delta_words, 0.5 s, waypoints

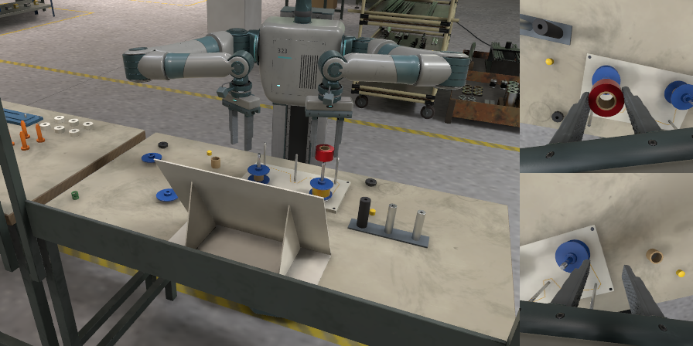R -48 657 1385, 1 100 -1, -68 1 73, 56. L 204 618 1254, 0 100 0, -100 0 5, 55. Base. Camera 787, 1 48 88, 100 -2 0

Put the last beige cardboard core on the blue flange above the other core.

R left 92 down 72 away 80 ccw 4 L left 1 close 10 B500500500
